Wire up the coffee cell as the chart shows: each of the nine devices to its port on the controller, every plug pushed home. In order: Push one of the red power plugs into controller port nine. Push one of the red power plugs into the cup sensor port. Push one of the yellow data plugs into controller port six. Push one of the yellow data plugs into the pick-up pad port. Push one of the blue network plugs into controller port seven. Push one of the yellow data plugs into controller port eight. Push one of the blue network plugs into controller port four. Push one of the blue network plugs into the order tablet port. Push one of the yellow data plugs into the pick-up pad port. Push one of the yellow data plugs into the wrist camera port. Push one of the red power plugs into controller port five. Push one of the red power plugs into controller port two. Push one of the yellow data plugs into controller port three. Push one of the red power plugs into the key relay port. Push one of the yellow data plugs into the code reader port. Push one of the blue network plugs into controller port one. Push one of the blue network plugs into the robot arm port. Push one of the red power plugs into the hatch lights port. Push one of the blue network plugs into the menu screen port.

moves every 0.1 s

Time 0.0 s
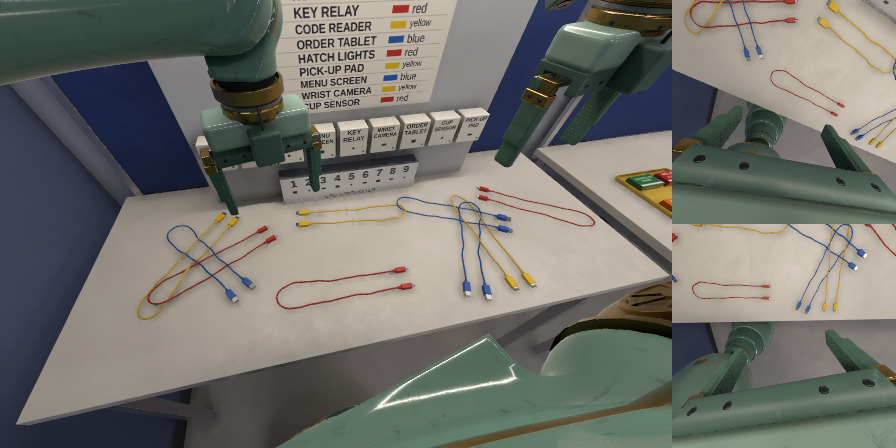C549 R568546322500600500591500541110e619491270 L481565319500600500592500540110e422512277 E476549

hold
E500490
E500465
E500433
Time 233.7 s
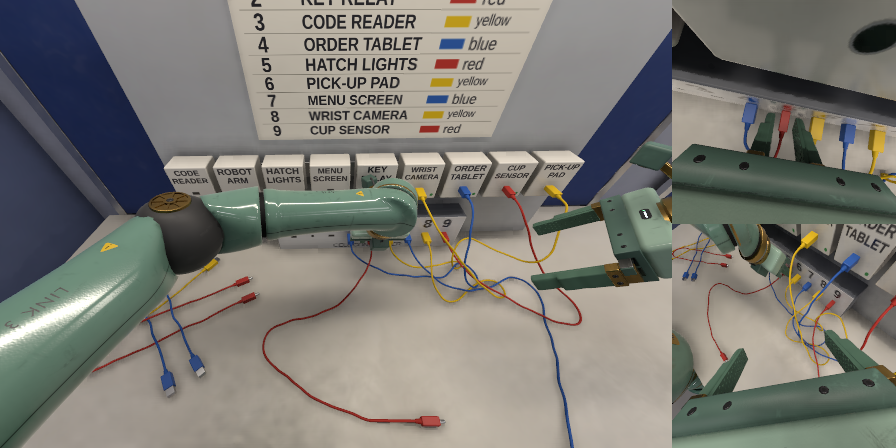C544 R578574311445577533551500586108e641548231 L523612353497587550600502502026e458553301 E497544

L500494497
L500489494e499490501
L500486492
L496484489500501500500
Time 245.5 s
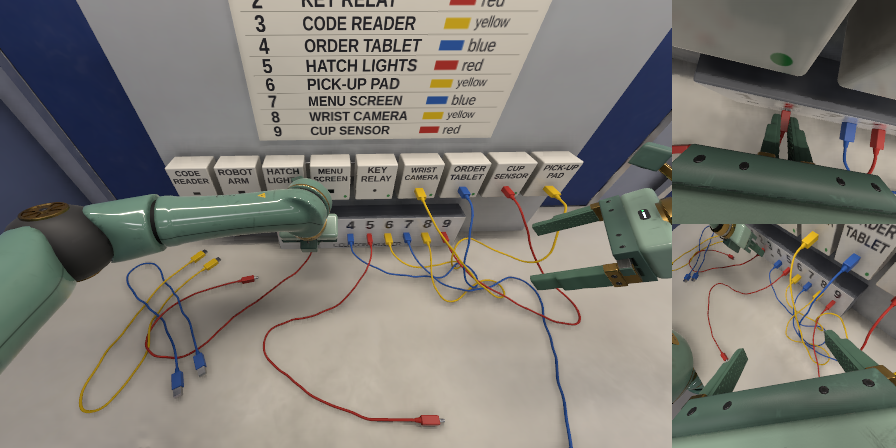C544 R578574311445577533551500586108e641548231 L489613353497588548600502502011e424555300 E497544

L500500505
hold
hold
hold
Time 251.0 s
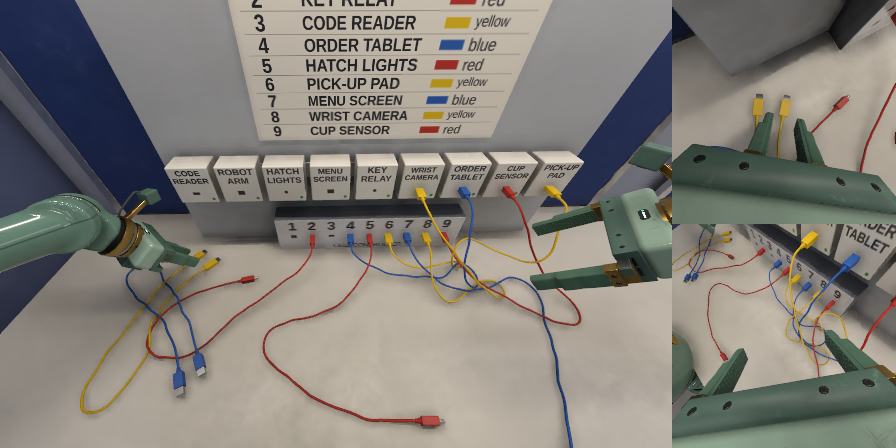C544 R578574311445577533551500586108e641548231 L422612339533586538576500435030e371551255 E497544

L502504501
L503508502
L504511504
L505513505e504503509
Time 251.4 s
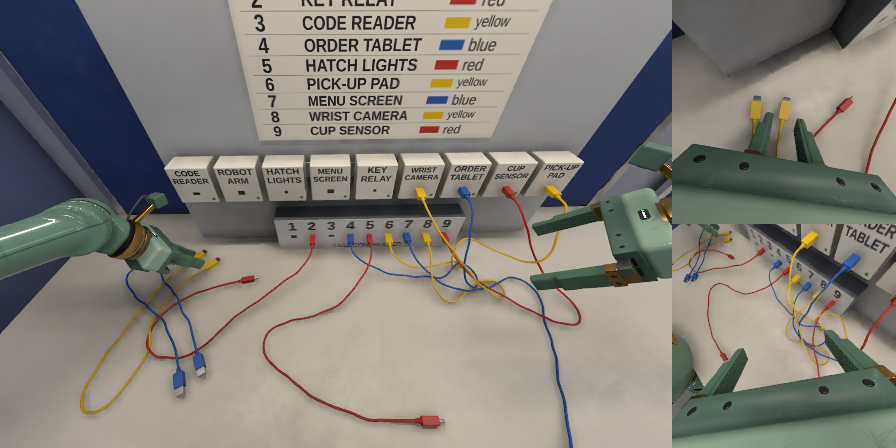C544 R578574311445577533551500586108e641548231 L424616340533586538576500435030e372552257 E497544

L505515505500500501500
L506514506
L505512505
L504510504
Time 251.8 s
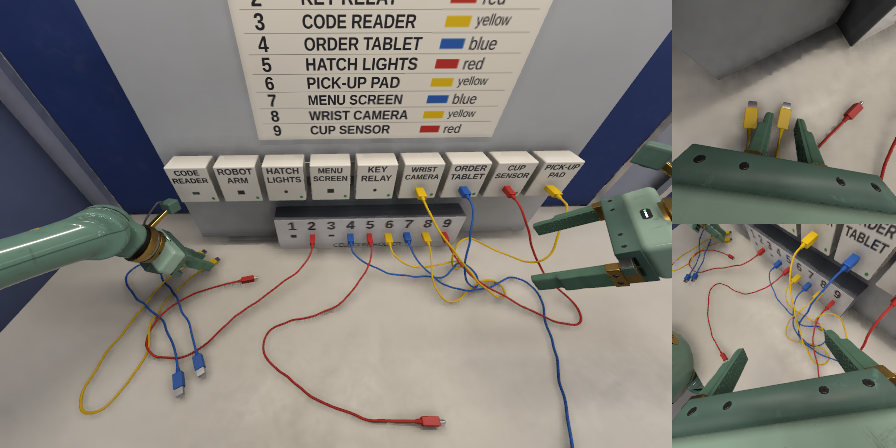C544 R578574311445577533551500586108e641548231 L426621342533587538576500434030e374554261 E497544

L503508503
L502505502
L501502501
hold
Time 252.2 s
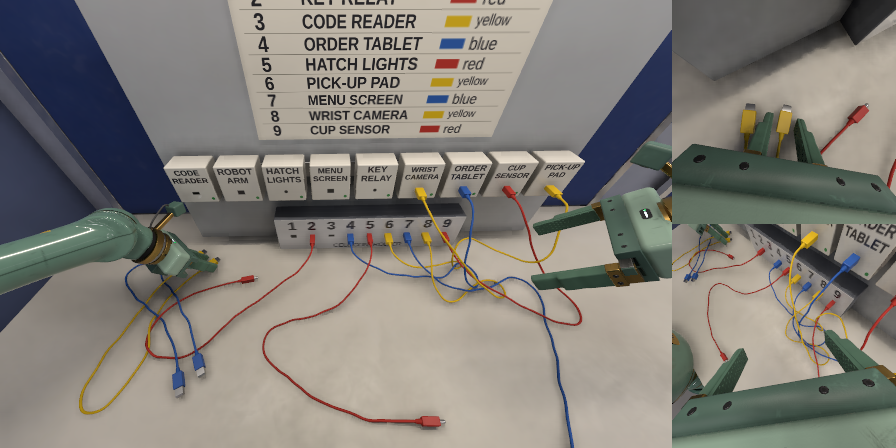C544 R578574311445577533551500586108e641548231 L427623343533587538576500435030e375556262 E497544

hold
L500500499500500500470
hold
hold
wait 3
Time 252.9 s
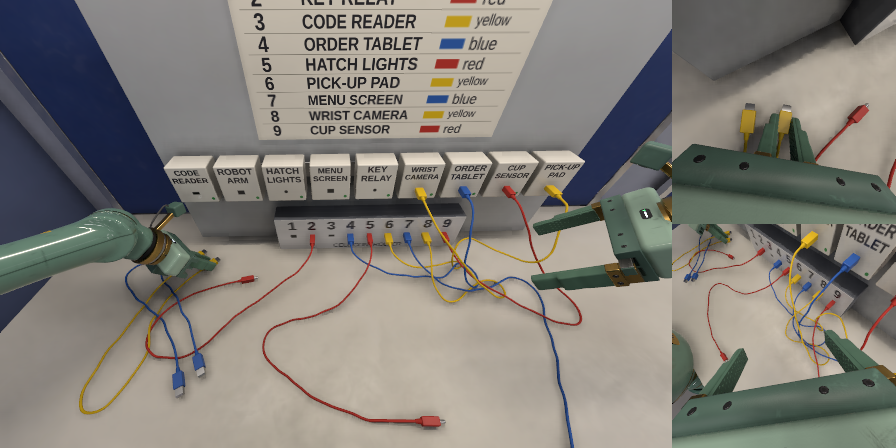C544 R578574311445577533551500586108e641548231 L427623343533587538576500435016e375556262 E497544

L500497500
L500494500
L501489499
L502486497500501500500
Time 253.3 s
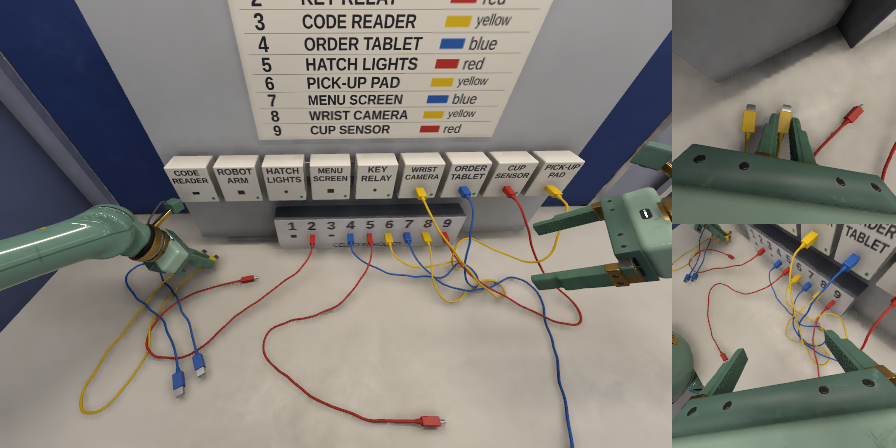C544 R578574311445577533551500586108e641548231 L427620343533587538576500434016e374555262 E497544

L506484493500502500500
L510484488500503500500
L515486481500504500500
L519488476500506500500
